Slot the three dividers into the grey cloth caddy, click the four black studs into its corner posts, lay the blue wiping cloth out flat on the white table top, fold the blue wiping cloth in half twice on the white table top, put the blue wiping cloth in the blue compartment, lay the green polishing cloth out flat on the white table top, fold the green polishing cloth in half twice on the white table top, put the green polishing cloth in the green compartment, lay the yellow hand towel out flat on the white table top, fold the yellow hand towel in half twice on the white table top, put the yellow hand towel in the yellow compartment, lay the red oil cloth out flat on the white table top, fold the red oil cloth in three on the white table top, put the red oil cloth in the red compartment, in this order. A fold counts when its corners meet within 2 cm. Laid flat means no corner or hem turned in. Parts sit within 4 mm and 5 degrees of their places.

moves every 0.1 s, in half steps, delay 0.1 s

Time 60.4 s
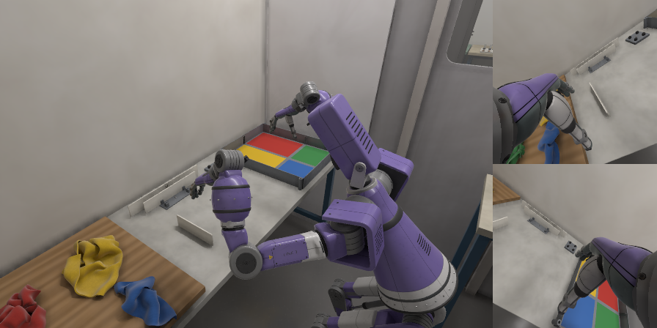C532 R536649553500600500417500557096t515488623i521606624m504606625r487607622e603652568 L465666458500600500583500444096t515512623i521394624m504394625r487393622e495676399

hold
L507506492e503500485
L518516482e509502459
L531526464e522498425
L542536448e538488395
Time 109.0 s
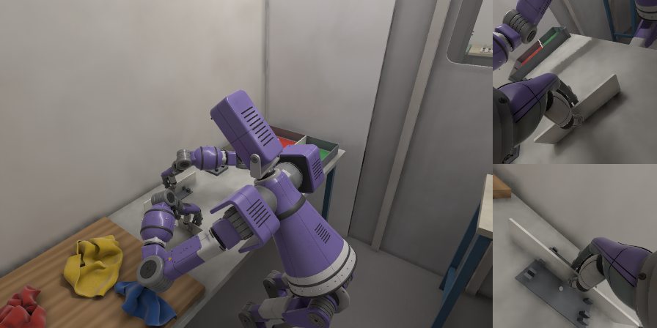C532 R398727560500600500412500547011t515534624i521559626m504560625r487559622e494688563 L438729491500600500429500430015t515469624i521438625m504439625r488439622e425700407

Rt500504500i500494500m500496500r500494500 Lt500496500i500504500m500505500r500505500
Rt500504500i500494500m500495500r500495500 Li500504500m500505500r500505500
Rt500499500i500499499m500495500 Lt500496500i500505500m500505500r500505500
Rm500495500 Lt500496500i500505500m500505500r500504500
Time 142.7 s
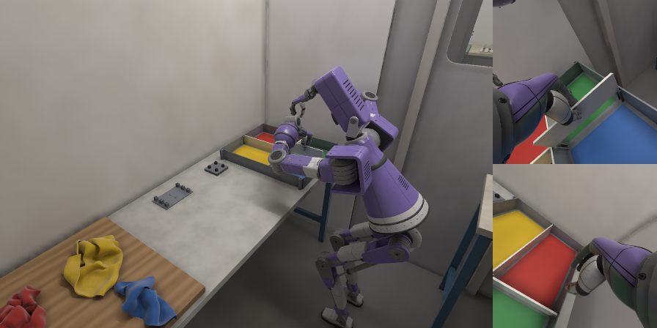C532 R573686692500600500417500556034t515522625i521571626m504572626r487572622e664655659 L580714635503600502426504433000t515462624i520447625m505449625r487452621e534687553

L500506500
L500506500
L500504500
L500504500
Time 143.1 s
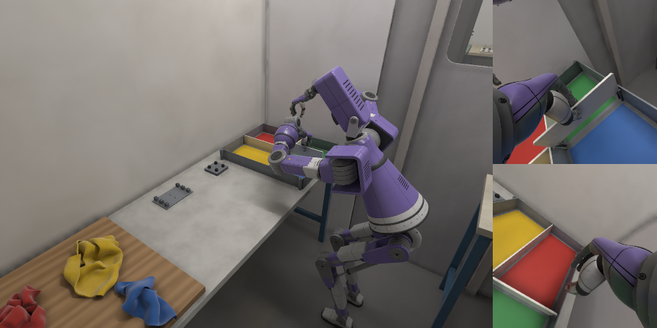C532 R573686692500600500417500556034t515522625i521571626m504572626r487572622e664655659 L579715635503600502426504433000t515462624i520447625m505449625r487452621e534688553

hold
hold
hold
L500504500
L502508500
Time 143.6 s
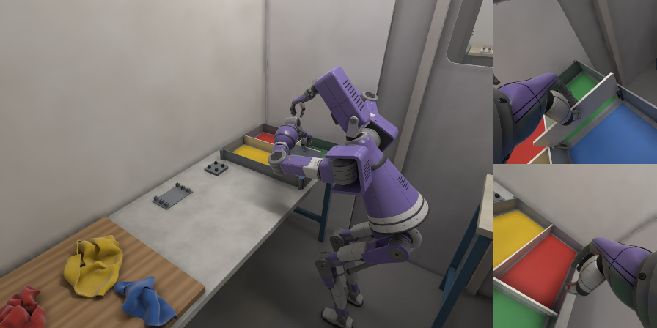C532 R573686692500600500417500556034t515522625i521571626m504572626r487572622e664655659 L579716635503600502426504433000t515462624i520447625m505449625r487452621e534688553

L502514500
L502518500
L502520498
L502520498
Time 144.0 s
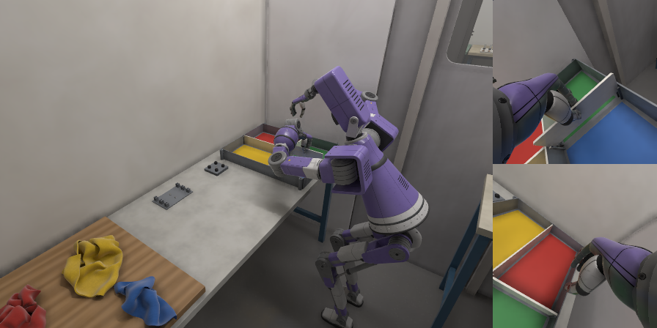C532 R573686692500600500417500556034t515522625i521571626m504572626r487572622e664655659 L580718635503600502426504433000t515462624i520447625m505449625r487452621e535690553

L502520500
L502520502
L500520502
L500520500
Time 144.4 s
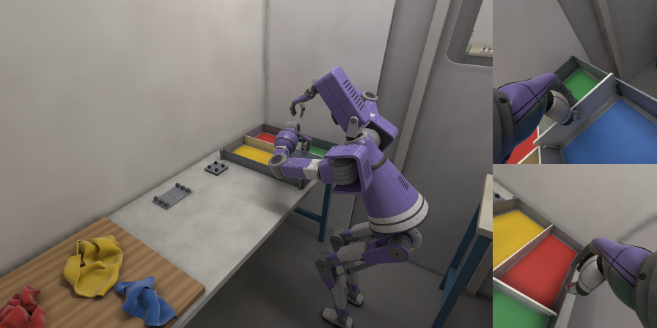C532 R573686692500600500417500556034t515522625i521571626m504572626r487572622e664655659 L580723635503600502426504433000t515462624i520447625m505449625r487452621e535692552

L500522500
L498520500
L498516500
L500512500
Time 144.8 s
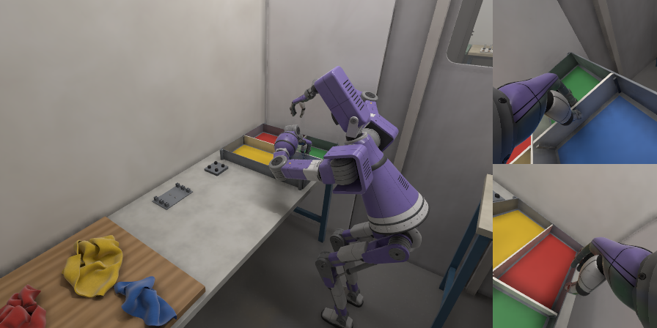C532 R573686692500600500417500556034t515522625i521571626m504572626r487572622e664655659 L580727635503600502426504433000t515462624i520447625m505449625r487452621e536695551

hold
hold
L498506498t502474489i500515493m500507497r500503499
L498504498t500491497i500505498m500502499r500501500
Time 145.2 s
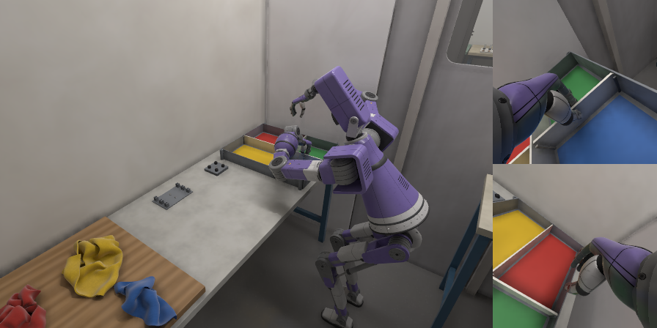C532 R573686691500600500417500556034t515522625i521571626m504572626r487572622e664655659 L580728635503600502426504433000t515462624i520447625m505449625r487452621e536695551

L500502498t500501500i499500500m500499500r500499500
L500500498i499499500
Lt500501500i500498500m500498500r500498500
Lt500502500i500498500m500498500r500497500
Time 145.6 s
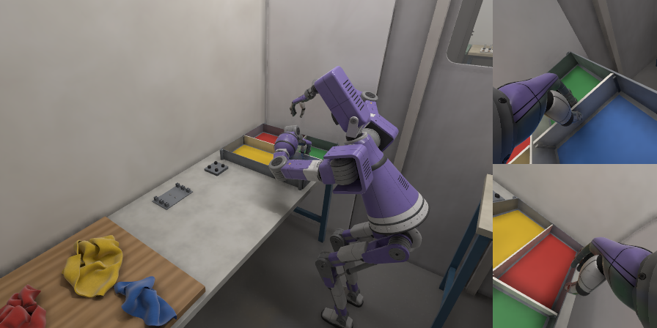C532 R573686692500600500417500556034t515522625i521571626m504572626r487572622e664655659 L580727635503600502426504433003t515464624i520445625m505448625r487451622e536695551

L500500500t500505500i500494500m500492500r500492500
Lt500511500i500489500m500487500r500485500
Lt500508500i501490500m499488500
L500494500r501491500
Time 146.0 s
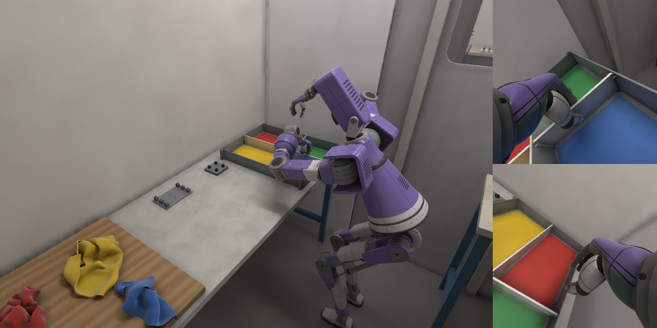C532 R573686692500600500417500556034t515522625i521571626m504572626r487572622e664655659 L580728635503600502426504433019t515471624i520437625m505438625r487440621e536695551

L500482500r500494500
L498468500m500499500
L496456501r500498500
L493450495e490470500
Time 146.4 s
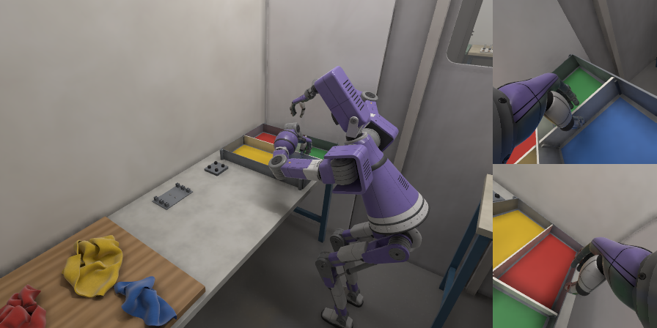C532 R573686692500600500417500556034t515522625i521571626m504572626r487572622e664655659 L579723635503600502426504433026t515474624i521433625m504433625r487432621e535693552

L487454489500496498500
L480460486500488500500i500499500m500499500r500499500
L478466482498478500500
L475472481498472500500t500501500i500498500m500498500
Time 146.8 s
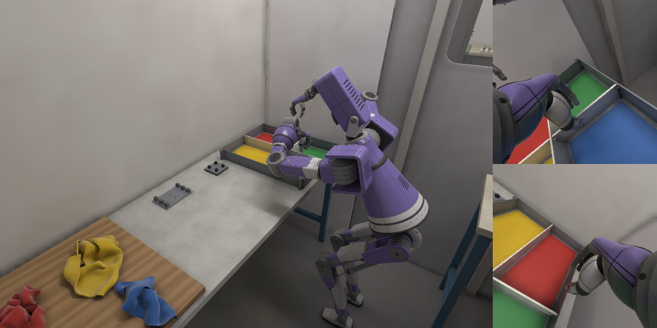C532 R573686692500600500417500556034t515522625i521571626m504572626r487572622e664655659 L576713632503600502430504429026t515474624i521432625m504432625r487432622e532688550

L467476479498468500500i500499500m500499500r500499500
L462476478498468502500t500502500i500499500m500499500r500499500
L460478476498468502500
L461482474498468500500i500499500m500499500r500499500
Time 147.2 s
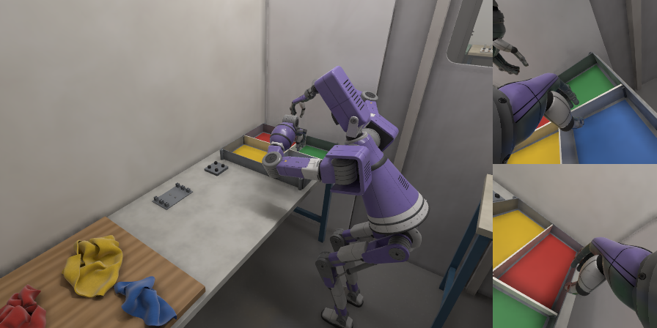C532 R573686691500600500417500556034t515522625i521571626m504572626r487572622e664655659 L569708627502600502449502414029t515475624i521431625m504431625r487430622e527685544

L463482471498468500500t500501500i500499500m500499500r500499500e477482462
L463480471498468502500t500501500i500498500m500498500r500498500
L461480472498468502500
L461482472498468500500t500502500
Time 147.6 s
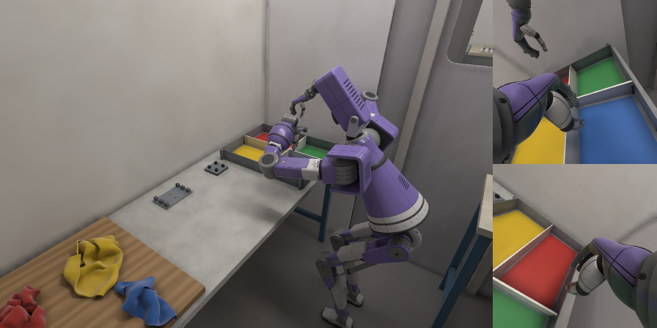C532 R573686691500600500417500556034t515522625i521571626m504572626r487572622e664654659 L560703621501600501472501404032t515476624i521430625m504429625r487429622e522681536

L461482474498468500500m500499500
L457484475498468500500i500499500r500499500
L451484472500468500500
L446488471500470502500t500501500m500499500
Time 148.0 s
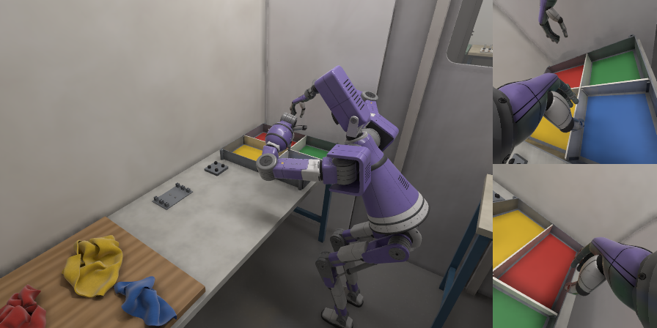C532 R573686692500600500417500556034t515522625i521571626m504572626r487572622e664654659 L551700615500600500496500400034t515478624i521428625m504428625r487428622e519679529

L444492471498470502500
L439494473498468500500i500499500r500499500
L439498473500468500500
L436502469500468500500t500501500e491494459
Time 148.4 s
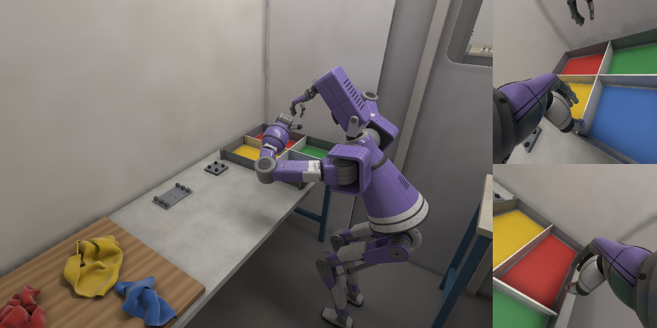C532 R573686692500600500417500556034t515522625i521571626m504572626r487572622e664654659 L538698609500600500520500402036t515479624i521428625m504428625r487427622e517677521

L435504465500468500500
L435506465500468500500m500499500
L435508465498468500500
L437508467498468500500t500501500i500499500r500499500
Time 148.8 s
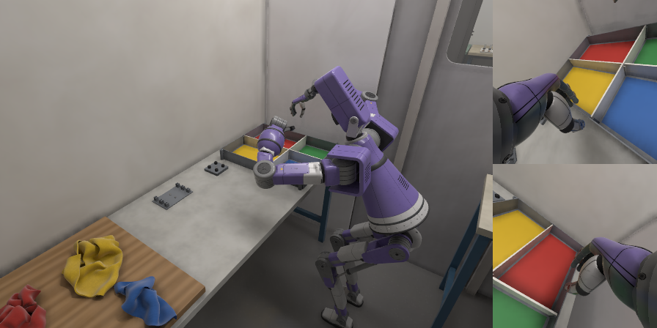C532 R573686691500600500417500556034t515522625i521571626m504572626r487572622e664655659 L524699602500600500543500410037t515479624i521427625m504427625r487427622e515677512

L440506468500468500500
L440504468500468502500
L438504469500468502500
L436504469500468500500m500499500e499492478
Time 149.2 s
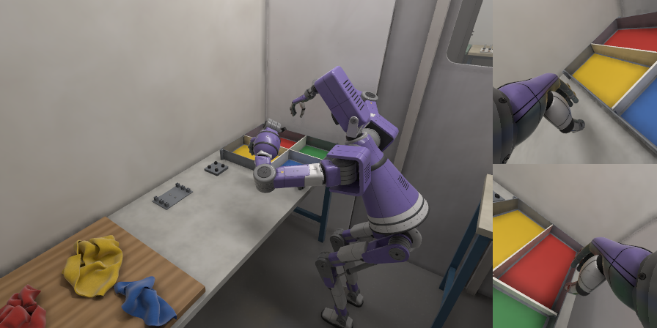C532 R573686691500600500417500556034t515522625i521571626m504572626r487572622e664655659 L510700594500600500564500423038t515480624i521426626m504427626r487426622e515677505

L436504469498468500500
L442502472498472500500
L456502477500478500500
L472502486500484502500
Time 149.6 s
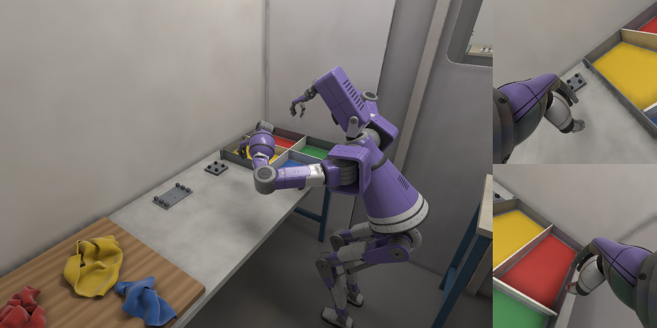C532 R573686692500600500417500556034t515522625i521571626m504572626r487572622e664655659 L497701588500600500579499439039t515480624i521426626m504426626r487426622e515676501

L488502494
hold
hold
R493502487500498500500t500499500r500501500 L500500500
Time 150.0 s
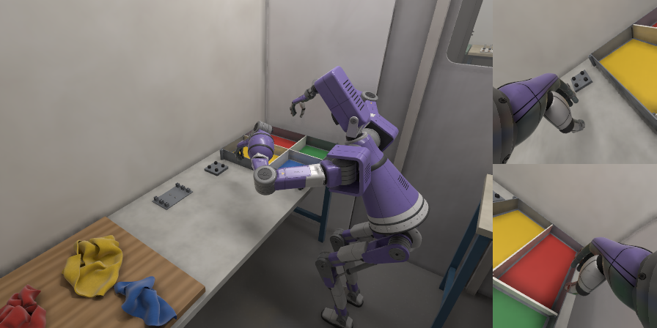C532 R573686692500600500417500556034t515522625i521571626m504572626r487572622e664655659 L495701587500600500582500443039t515480624i521426626m504426626r487426622e515677501

R483504471500496500500i500501500m500501500
R470508456500494500500
R461510443500492500500t500499500
R457510438500492500500
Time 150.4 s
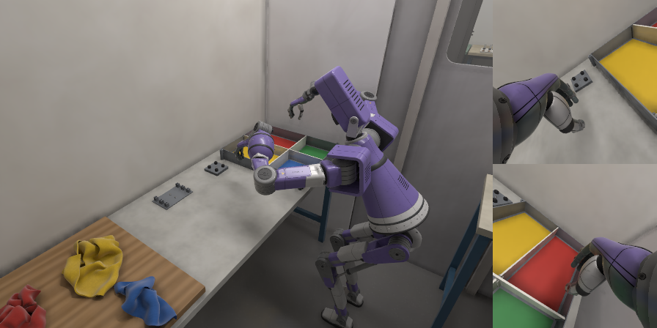C532 R569687684500600500416500554036t515522625i521572626m504573626r487573622e663654659 L495701587499600500582500443039t515480624i521426626m504426626r487426622e515677501

R457510438500492500500t500499500i500501500m500501500r500501500e472486502
R459510437500492500500
R463510435500492500500t500499500
R462514431498490500500
